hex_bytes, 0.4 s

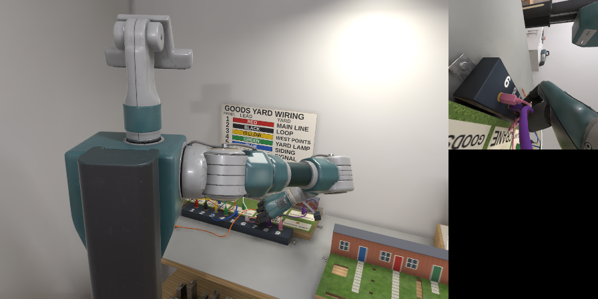R 146 626 1135, -56 68 48, -67 -2 -75, 0, tips 14 36 124, 16 57 126, 7 45 64, -10 42 57, -22 42 52. Camera 675, 1 30 95, 100 -2 0

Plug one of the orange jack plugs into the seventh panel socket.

800800800800800800D607ED7088357DC91082F8007F283E7FE7FE84680A7D9841
